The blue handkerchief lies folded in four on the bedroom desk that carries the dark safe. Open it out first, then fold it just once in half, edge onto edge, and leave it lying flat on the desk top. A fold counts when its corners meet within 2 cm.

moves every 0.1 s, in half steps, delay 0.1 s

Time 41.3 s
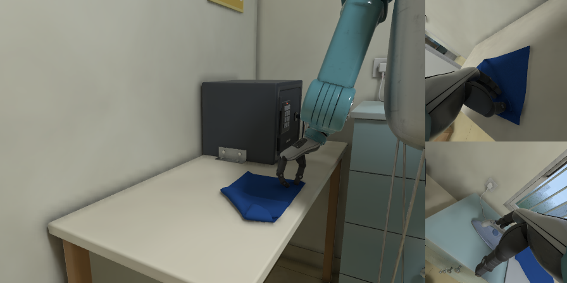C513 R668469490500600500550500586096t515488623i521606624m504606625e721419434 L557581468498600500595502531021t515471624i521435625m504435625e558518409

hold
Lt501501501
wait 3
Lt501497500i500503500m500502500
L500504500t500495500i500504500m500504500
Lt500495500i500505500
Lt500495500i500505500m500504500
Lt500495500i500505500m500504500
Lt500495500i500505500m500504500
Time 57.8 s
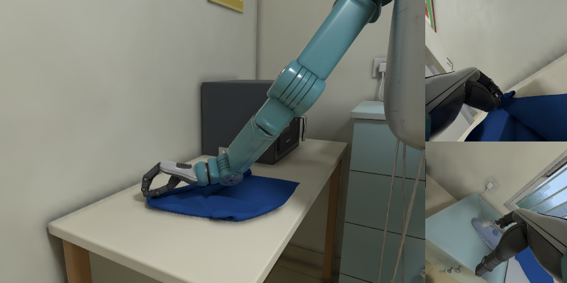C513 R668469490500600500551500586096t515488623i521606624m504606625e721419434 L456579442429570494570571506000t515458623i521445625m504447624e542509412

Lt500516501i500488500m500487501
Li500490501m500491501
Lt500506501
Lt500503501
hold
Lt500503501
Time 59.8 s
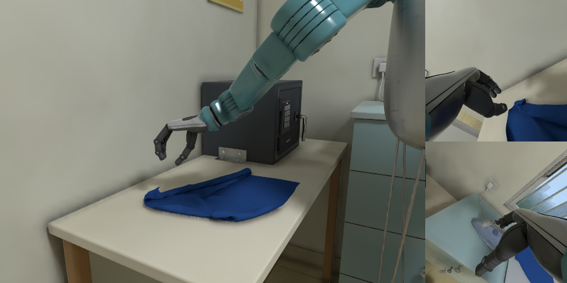C513 R668469490500600500551500586096t515488623i521606624m504606625e721419434 L473553445465594501593535486026t515474625i521433625m504433625e539481383

L565446521491528470500e537498470
L565446521491526470500e528496476
L565446521493526468500e518494483
L565446521493526468500e508492490
L565448521491526470500e496492498
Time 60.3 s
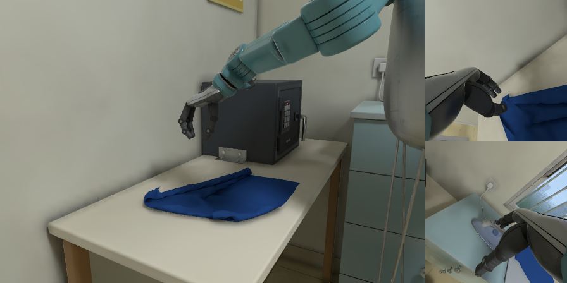C513 R668469490500600500551500586096t515488623i521606624m504606625e721419434 L491539451491600500592509462026t515474625i521433625m504433625e548480375

L562450521493524471500e491496504
L542466515494516480500e489496505
hold
hold
L499502498
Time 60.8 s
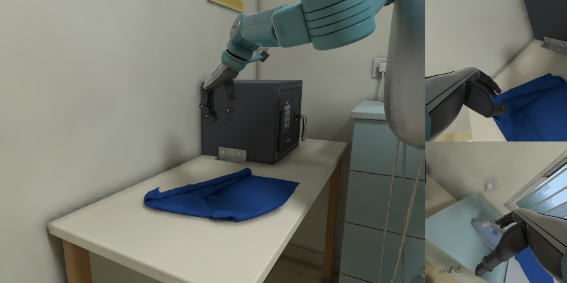C513 R668469490500600500551500586096t515488623i521606624m504606625e721419434 L504529454509599494584489447026t515474625i521433625m504433625e547479375

hold
L505514511501496502500t500498500i500501500m500501500e504526509
L517544532502486503500t500494498i500504499m500502499e509564528
L529568550503480505500t500498500i500501500m500501500e513588547
L534574557502476506500t500496499i500503499m500502499e513588554
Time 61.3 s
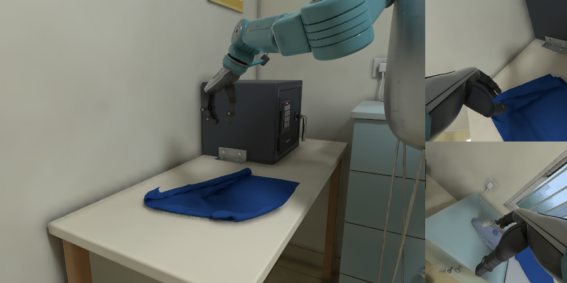C513 R668469489500600500550500586096t515488623i521606624m504606625e721419434 L506533457508600495586490450023t515472624i521434625m504434625e548485378

L534576557502476506500t500493499i500504499m500502500
L534576557502476506500t500501500i500500501m500500501
L535576559503476508500t500503501i500498501m500500501
L535576559503476508500e509552564
L535576559502476506500e484528562
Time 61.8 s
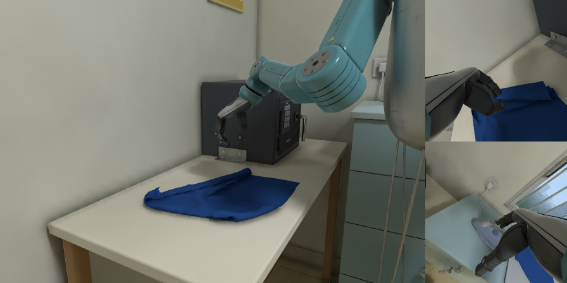C513 R668469490500600500550500586096t515488623i521606624m504606625e721419434 L514553472504600499595496470019t515469624i521436626m504435626e553506393

L533576555502476506500e469518565
L526560545502480506500e474514558
L514532524e485506532
L504508507
hold
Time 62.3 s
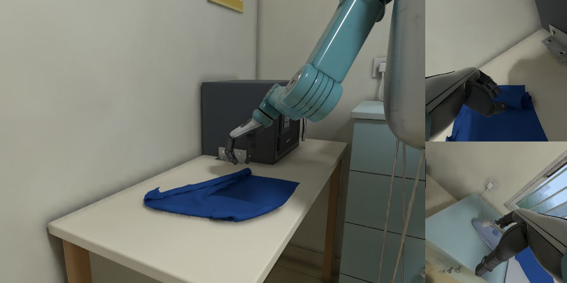C513 R668469490500600500550500586096t515488623i521606624m504606625e721419434 L521569484499600500599501487021t515471624i521435626m504435626e549512407

hold
L498502501500514500500t500502500i500499500m500498500
L496504505500530500500
L495504503500538500500m500499500
L493504504500538500500
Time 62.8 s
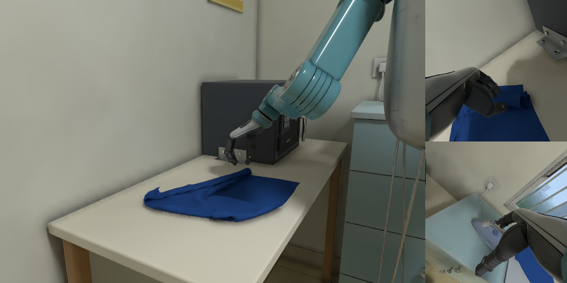C513 R668469490500600500551500586096t515488623i521606624m504606625e721419434 L521569484499600501597501477023t515472624i521434626m504434626e547509405

L495504506500536500500
L495504506500536500500
L495504503500538500500e465460488
L495504503501538497500
L495504506501538497500
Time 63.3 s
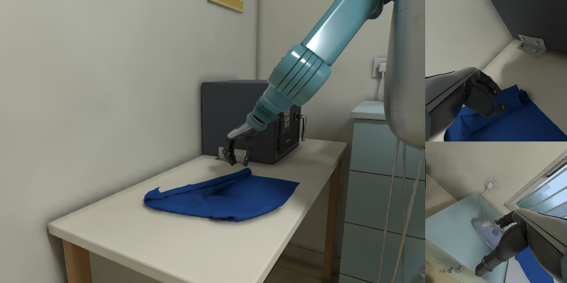C513 R668469490500600500550500586096t515488623i521606624m504606625e721419434 L519570486499600500584501446024t515473624i521434626m504434626e539501401

L495504506500536500500
L496504505500536500500
L496504505500538500500e473466504
L493504504500538500500e478472503
L493504504500538500500e482476505
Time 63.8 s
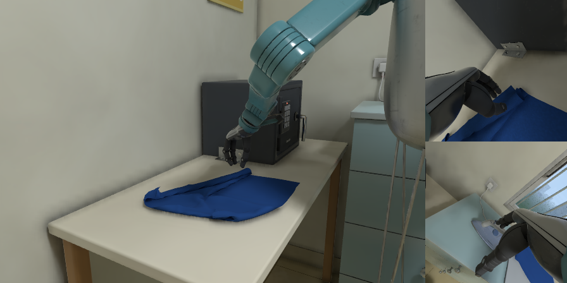C513 R668469490500600500551500586096t515488623i521606624m504606625e721419434 L518571487499600500562501421024t515473624i521434626m504434626e531492402

L495504506500536500500e478474510
L495504506500536500500e469464519
L496504505499536498500e461454529
L495504503499538498500
L497506502499538498500e466458540
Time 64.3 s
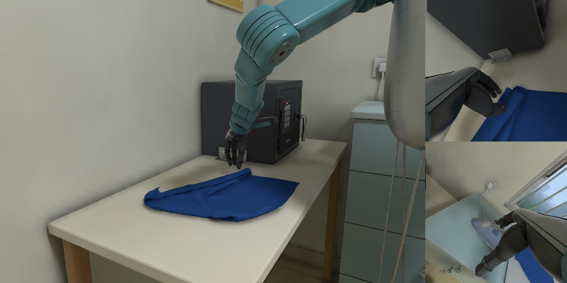C513 R668469490500600500550500586096t515488623i521606624m504606625e721419434 L517573488499600500533500405024t515473624i521434626m504434626e524483406

L498508504499538498500e478474532
L497516507500534500500e483486536
L496524508500530500500e482488548
L496526505499524498500e483486550
L493520507500518500500e494502531
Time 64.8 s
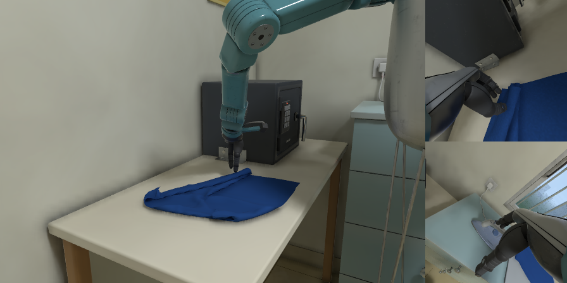C513 R668469490500600500550500586096t515488623i521606624m504606625e721419434 L516576490500600499501499400024t515473624i521434626m504434626e518477416

L490518507499514503500e522548485
L498516501500512500500e541574458
Le530550470
hold
hold
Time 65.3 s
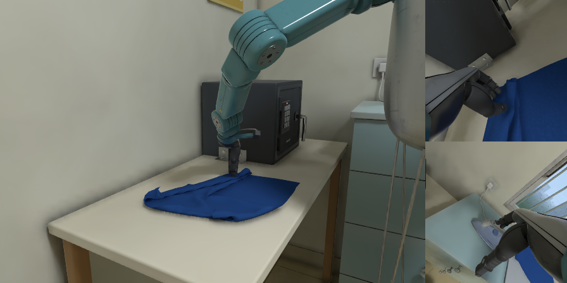C513 R668469489500600500551500586096t515488623i521606624m504606625e721419434 L515580490500600499490499401024t515473624i521434626m504434626e522486414

hold
hold
hold
L500502500
L500504500
L502506499
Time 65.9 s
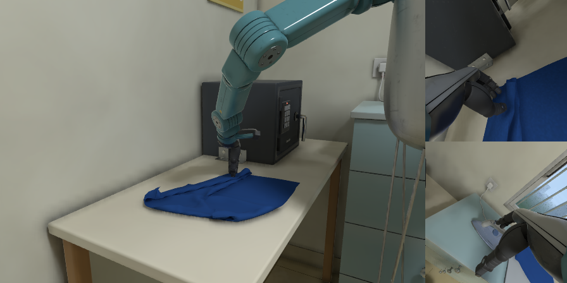C513 R668469490500600500551500586096t515488623i521606624m504606625e721419434 L515581491500600499489499401024t515473624i521434626m504434626e522486414

L500506500
L500506500
L500506500
hold
Li500499500
Lt500499500
Lm500499500
hold
Li500499500
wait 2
Lt500495500i500504500m500504500
Lm500505500
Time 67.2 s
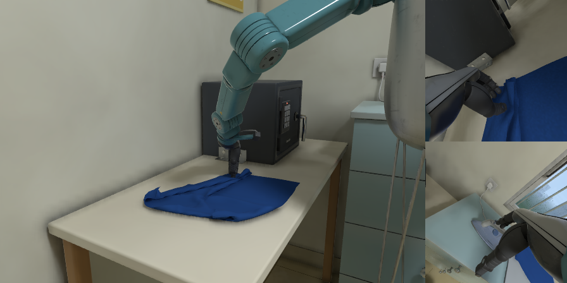C513 R668469489500600500550500586096t515488623i521606624m504606625e721419434 L515581491500600499490499401024t515473624i521434625m504434625e523487415

Lt500495500i500504500m500505500
Lt500495500i500504500m500505500
Lt500495500i500504500m500505500
L500504500t500495500i500504500m500505500
Lt501495500i500505500m500505500
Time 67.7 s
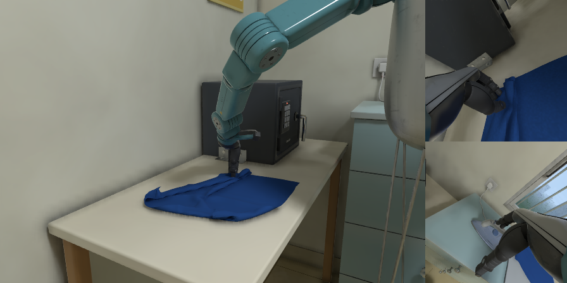C513 R668469489500600500550500586096t515488623i521606624m504606625e721419434 L515581490500600499490499401012t515467625i521440625m504441625e523487415

Lt501495500i500505500m500505500
Lt500494500i500505500m500505500
Lt500494500i500505500m500505500
Lt500494500i500505500m500506500
Lt501496499i500506499
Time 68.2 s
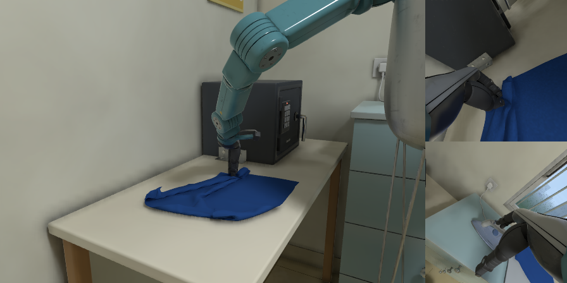C513 R668469489500600500550500586096t515488623i521606624m504606625e721419434 L515581490500600499490499401000t515462625i521446626m504448626e523486415

Lt501495499i500503499m500502499
Lt501490497i499506498m500503498
Lt501485495i499508497m500504497
Lt502484494i499509496m501506497
Lt502484495
L500504500
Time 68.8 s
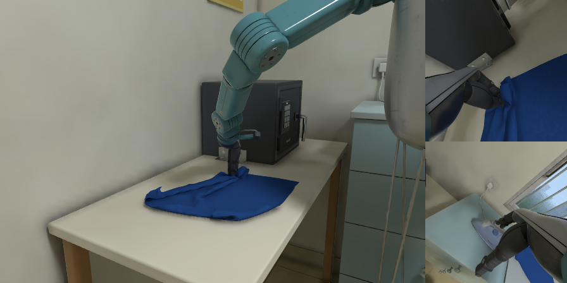C513 R668469489500600500550500586096t515488623i521606624m504606625e721419434 L515581491500600499490499401000t515461625i521448626m504450626e523486414

hold
hold
L500496500
L499490503e503502493
L491480508503500501500e508508487
L485472513504498499500e513514484
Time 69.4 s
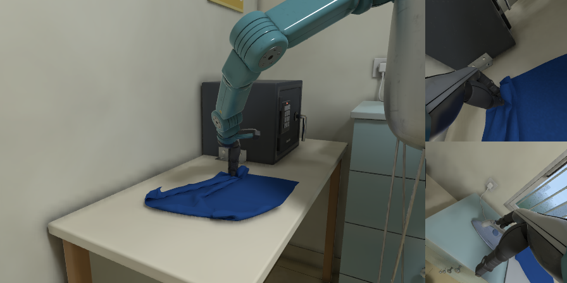C513 R668469490500600500550500586096t515488623i521606624m504606625e721419434 L515580491500600499489499401000t515460625i522447626m505450626e523486414

L481468515506496498500e513514484
L481470515506496498500e513514487
L488480511e509508492
hold
L501498502501498502500
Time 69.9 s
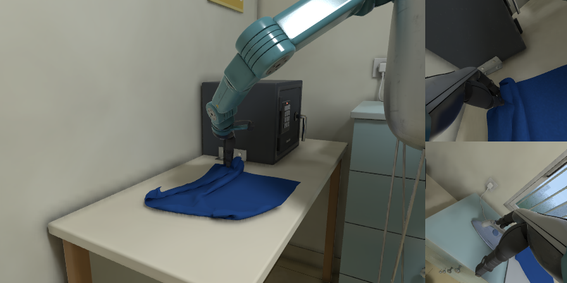C513 R668469490500600500550500586096t515488623i521606624m504606625e721419434 L511573494501600503492503400000t515460625i522447626m505450626e526489411

L500502500
L500500500500500500500
L500500500
hold
hold
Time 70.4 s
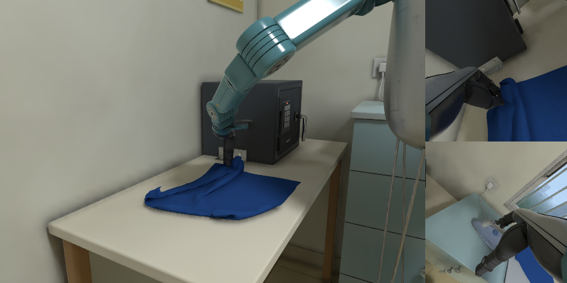C513 R668469490500600500550500586096t515488623i521606624m504606625e721419434 L511573494500600503492503400000t515460625i522447626m505450626e526489410

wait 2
L482494512506494501500
L464488522510488500500
L456486528512486499500
L456486528513486501500
L457486529513486501500
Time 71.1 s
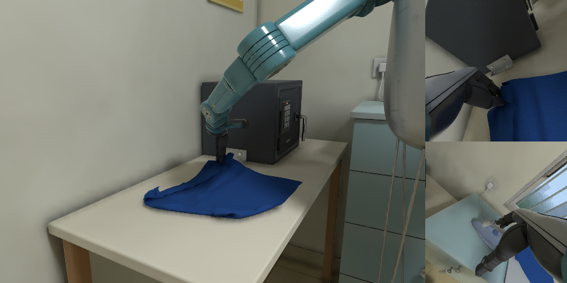C513 R668469490500600500550500586096t515488623i521606624m504606625e721419434 L504571499500600510500510400000t515460625i522447626m505450626e526491412

L456486528513484501500
L456486528513484501500
L459486525511486502500
L474490515507492500500
L490496507503496501500
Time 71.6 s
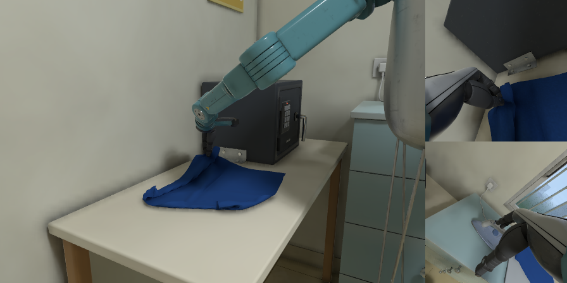C513 R668469490500600500550500586096t515488623i521606624m504606625e721419434 L493567506497598520512520403000t515460625i522447626m505450626e528495416

hold
hold
hold
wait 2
L498516501497496499500
L498532504494492499500
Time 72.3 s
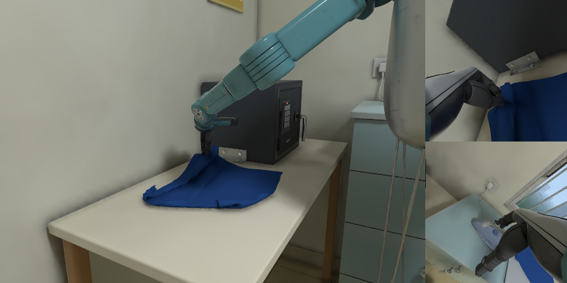C513 R668469490500600500551500586096t515488623i521606624m504606625e721419434 L493567507497598521513521403000t515460625i522447626m505450626e528495417

L497540507494490499500
L497540507494488499500
L496540505494488499500
L496536505494490499500e497504528
L498524504494494499500e496500519
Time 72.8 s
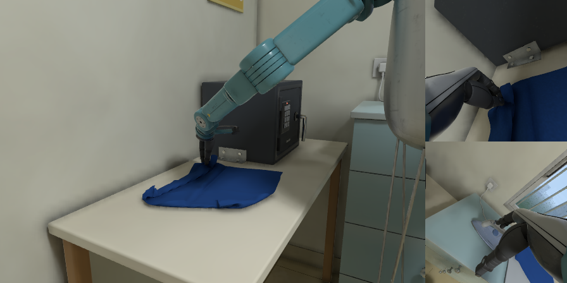C513 R668469490500600500550500586096t515488623i521606624m504606625e721419434 L492576508497599516522516404000t515460625i522447626m505450626e529498422

hold
hold
hold
hold
Lt501488496i499508498m500503498
Lt501499498i499499499m499495499
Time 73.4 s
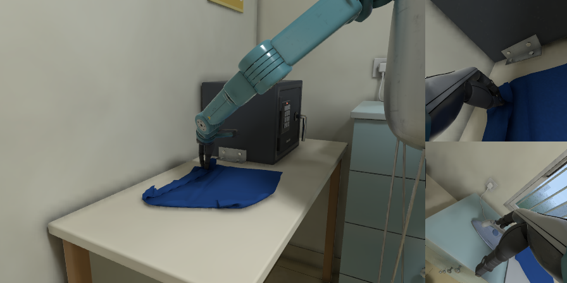C513 R668469490500600500551500586096t515488623i521606624m504606625e721419434 L492579508497599513525514404000t515460625i522447626m505450626e528498425

Lt500510499i499488500m500485500
Lt500514499i500483500m500482500
Lt500515500i500485500
Lt500508500i500493499
Li500499499
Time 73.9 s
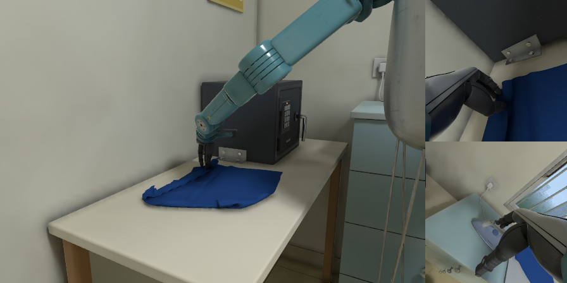C513 R668469490500600500551500586096t515488623i521606624m504606625e721419434 L492579508497599513525514404024t515472624i521433626m504433626e528498425

Lm500500499
hold
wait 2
L502482496497492499500
L507462493497486499500
L510452490496482498500
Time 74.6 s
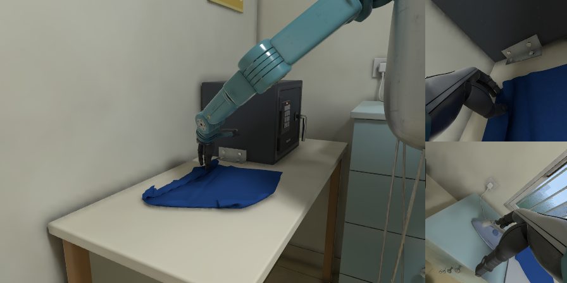C513 R668469490500600500550500586096t515488623i521606624m504606625e721419434 L492578508497599512527513404028t515475624i521432625m504432625e527496424

L510454486496480498500
L506456484496476498500
L507458481495470496500
L504460478494466495500
L505460475493466497500
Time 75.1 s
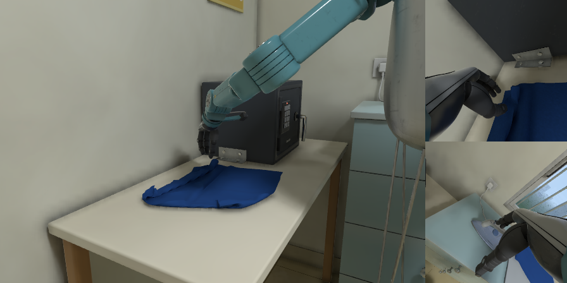C513 R668469490500600500551500586096t515488623i521606624m504606625e721419434 L494566504497600508545509411028t515475624i521432625m504432625e530498414

L505462475493466497500
L508462476494466495500
L508462476494466495500
L505464475495468496500
L502476484496480498500
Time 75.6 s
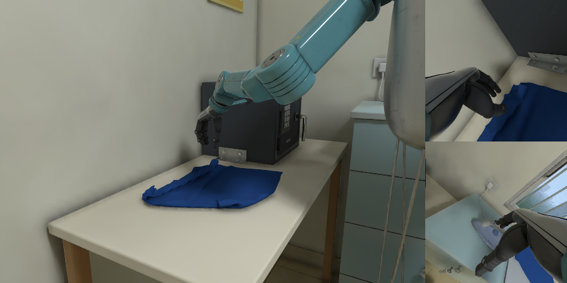C513 R668469490500600500551500586096t515488623i521606624m504606625e721419434 L496556497499600502570502429028t515475624i521432625m504432625e536503409

L501490494497492499500
hold
hold
hold
L495526511500488500500t500506500i500494500m500494500
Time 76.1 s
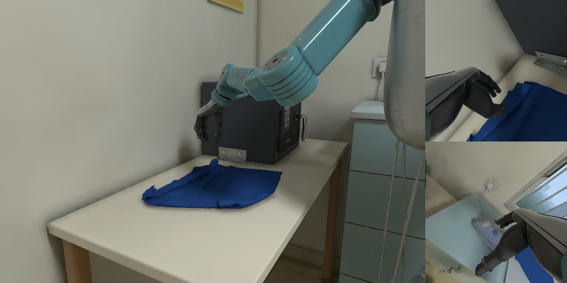C513 R668469490500600500550500586096t515488623i521606624m504606625e721419434 L496553495500600500577500436028t515475624i521432625m504432625e537503409

L492548520500476500500t500510500i500490500m500490500
L492560527500470500500
L489558527498470501500
L488558525500468500500
L490556524500470500500
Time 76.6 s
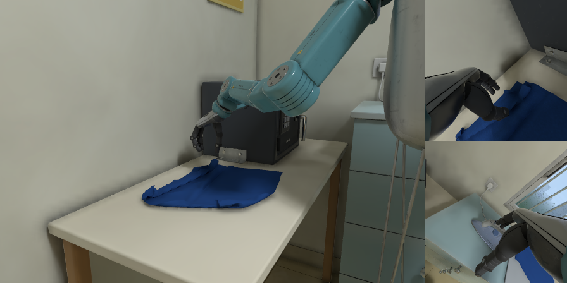C513 R668469490500600500550500586096t515488623i521606624m504606625e721419434 L494564500500600500588500452047t515484624i521422625m504422625e542511419

L493550519501478502500
L496540512499486503500
L498532504
L498528501500498500500
L502528499e501500504
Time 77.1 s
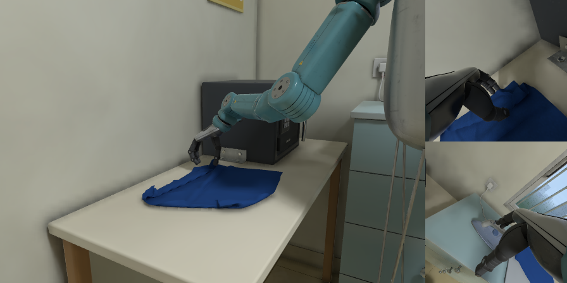C513 R668469490500600500550500586096t515488623i521606624m504606625e721419434 L492576504500600500595500468048t515485624i521422625m504422625e546516430

L502524499
L500514500
hold
hold
hold
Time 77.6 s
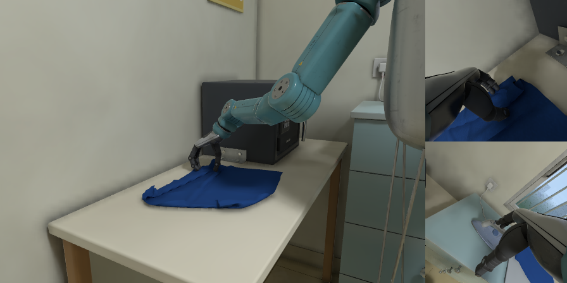C513 R668469490500600500550500586096t515488623i521606624m504606625e721419434 L493581504500600500595500468048t515485624i521422625m504422625e547516431

hold
L499502498
L500504500
L500506500
L500506500
L500506500
L500508500
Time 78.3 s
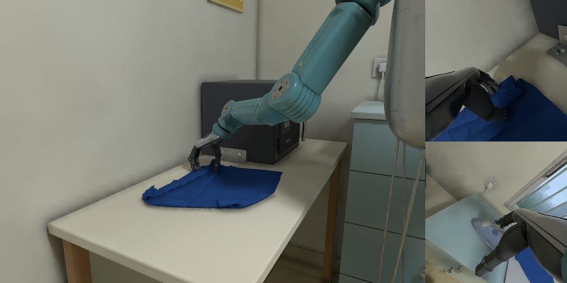C513 R668469490500600500550500586096t515488623i521606624m504606625e721419434 L492581504500600500595500468048t515485624i521422625m504422625e547516431

Li500499501m500499501
hold
hold
Li500498500
Li500497500
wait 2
Lt501500500i500498500
Lt501506500i500492500m500492500
L497508499500500500500t501513500i500485500m500485500
L496506501t501521500i500479499m500477500
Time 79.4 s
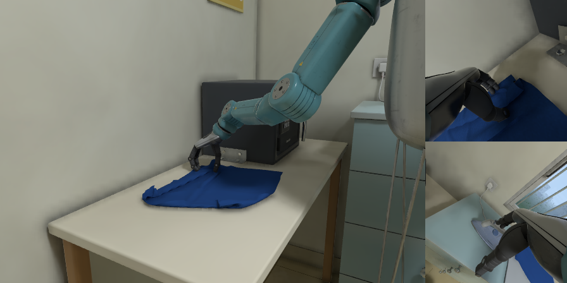C513 R668469489500600500550500586096t515488623i521606624m504606625e721419434 L492581504499600500595501468051t515486624i521419625m504421625e547516431

L496506501t501526498i500476497m500474498
L496506501t501527494i500489499m500473497
L494506502t501519492i500496499m500479496
L494504502t500508496
L494502502t499495502m500505501
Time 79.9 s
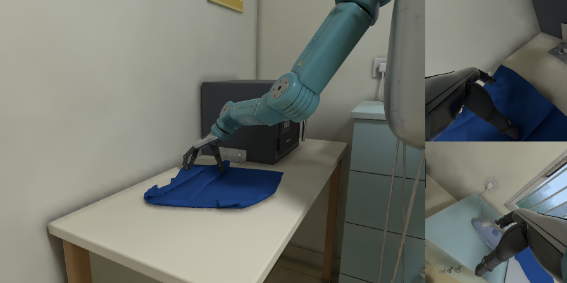C513 R668469490500600500550500586096t515488623i521606624m504606625e721419434 L491582504499600500595501468096t516520620i521394624m504383623e546516432

L494504502t500491505i500499500m500512504
L494506502t501492504i500498499m500512503
L494506502t499495502m500507502
L494506502m500506501
L494506502t499497501m500506501
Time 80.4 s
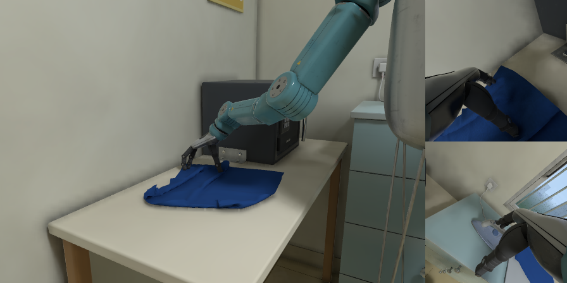C513 R668469489500600500550500586096t515488623i521606624m504606625e721419434 L489582505498600501595502468096t516515622i521395624m504390624e546515433

L496508501t499497501m500505501
L496508501
L496506501t500497501m501503502
L493506500
L493508500
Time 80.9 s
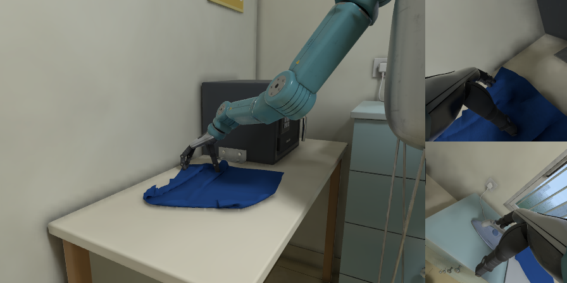C513 R668469489500600500550500586096t515488623i521606624m504606625e721419434 L488582505498600501595502468096t515512623i521394624m504395625e545515435

L494508502499500498500
L496508501m500499500
L496508501
Lm500498500
L499506498
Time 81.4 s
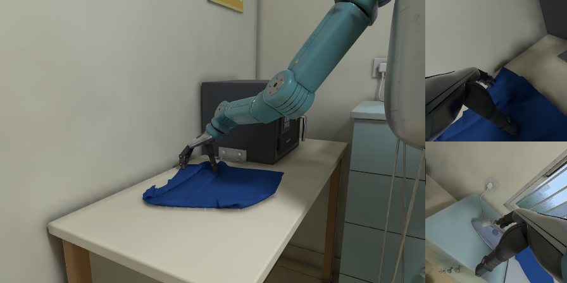C513 R668469489500600500550500586096t515488623i521606624m504606625e721419434 L486582506498600501595502468096t515512623i521394624m504396625e544514436

Lt500499500
Lm500499500
Lt501500500
Lm500499500
hold
hold
Lm499500501
hold
Lt500501500
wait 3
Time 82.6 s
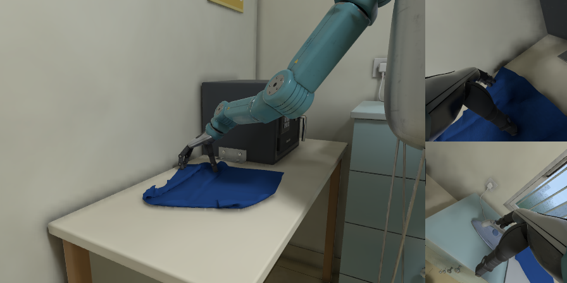C513 R668469489500600500550500586096t515488623i521606624m504606625e721419434 L486582506498600501595502468096t515513623i521394624m504393626e544514436

Lm500501500
hold
L502508499500500500500
L509508506500504500500t500499500
L517508515499510498500m500501500
L523508520500514500500
L526508524500516500500
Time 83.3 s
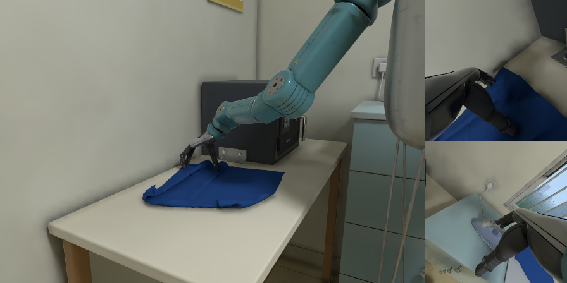C513 R668469489500600500550500586096t515488623i521606624m504606625e721419434 L488582508498600501593503464096t514513623i521394624m503393625e544514436

L525508522499516498500
L526508524500514500500t503498500m501502500
L526506524502514499500m501503501
L525508522502514499500t503498501
L517508515500510500500t503497501m501502501
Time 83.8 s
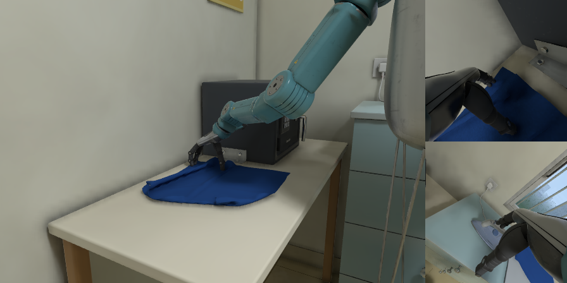C513 R668469489500600500550500586096t515488623i521606624m504606625e721419434 L494582514498600501588503452096t515512622i521394624m504393625e545514437

Lt502496501
hold
Lt503496501
L502508499t502496501
Lt502498500
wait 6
Lt501498500
hold
Lt500499500
Lm500501501
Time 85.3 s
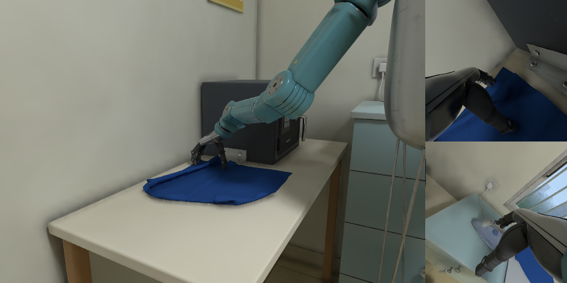C513 R668469489500600500550500586096t515488623i521606624m504606625e721419434 L495582515497600501586503449096t516509622i521394624m504394625e545514437

Lt500499501
hold
Lm500501500
hold
hold
Lt500499500
Lt500498500
Lt500499500
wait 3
Lm500501500
Lt499498500m501500500
Lm501500500
Lm500500501
Lt500498501
Lm500501500
Lt500498501
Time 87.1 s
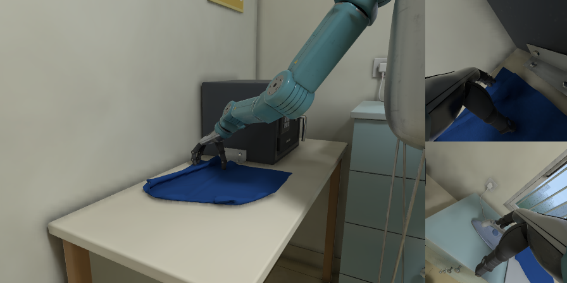C513 R668469489500600500550500586096t515488623i521606624m504606625e721419434 L495582516497600501586503449096t516508623i521394624m504393626e545515437

hold
Lt500499500
hold
L501508497500500500500
hold
hold
hold
Lm500501501
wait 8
Lm499500500
hold
hold
hold
hold
hold
Lm500501501
hold
Lt501498500
hold
Lt501499500m501501500
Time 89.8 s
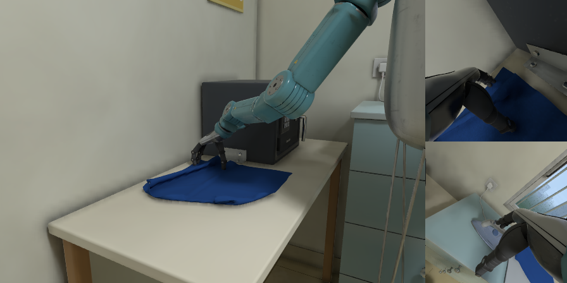C513 R668469489500600500550500586096t515488623i521606624m504606625e721419434 L495582516497600502586503449096t516508622i521394624m504393626e545515437

hold
hold
Lm500501500
hold
hold
hold
hold
Lt500499500
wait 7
Lt499499501
hold
hold
Lm500501501
Lt500499500
hold
hold
hold
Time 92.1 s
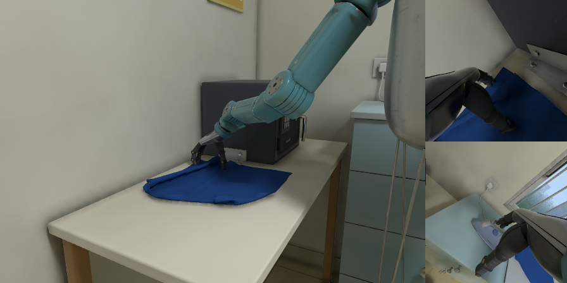C513 R668469489500600500550500586096t515488623i521606624m504606625e721419434 L495582516497600501586503449096t516508623i521394624m504394626e545514437

hold
hold
hold
Lm500501500
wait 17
Lm500501500
hold
hold
hold
hold
hold
hold
hold
hold
hold
hold
Lm500501501
hold
hold
hold
hold
hold
hold
hold
Lm500501500
hold
hold
hold
hold
hold
hold
L501476497
L500452490
L499432477499502498500t500502500
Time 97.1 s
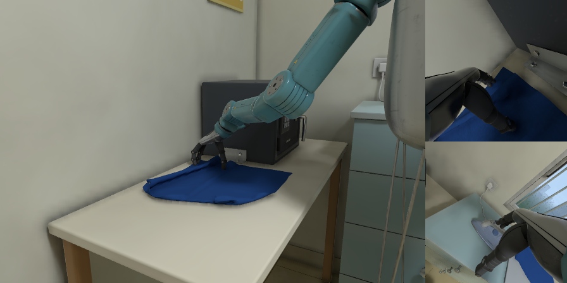C513 R668469490500600500550500586096t515488623i521606624m504606625e721419434 L495580515498600501586502449096t516508623i521394624m504394625e544514436

L499434455497502495500t500504500m500499500
L494436431494504492500
L493440415495506489500
L492442406495506489500t500501500
L493442404492506488500
